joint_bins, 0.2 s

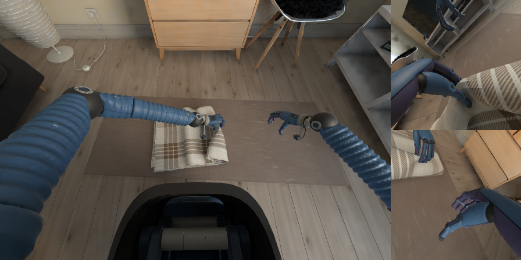R joints 17 58 -6 112 60 -48 -11, 620 -479 261, 0 0 -100, 87 50 0, 71, tips 15 -2 142, 23 84 142, 6 84 142, -10 85 137. L joints 94 18 -117 87 -29 -8 98, 682 -168 148, 10 -33 -94, -28 90 -35, 24, tips 15 -4 144, 22 -42 142, 7 -44 143, -11 -43 138. Torso joints 24. Camera 278 -4 981, 42 0 -91, -1 -100 0

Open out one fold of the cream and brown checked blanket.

128 128 128 129 128 128 128 155 128 128 128 128 128 128 128 128 128 128 128 128 126 104 120 103 143 131 124 20 128 127 127 128 128 128 128 128 128 128 128 128 127
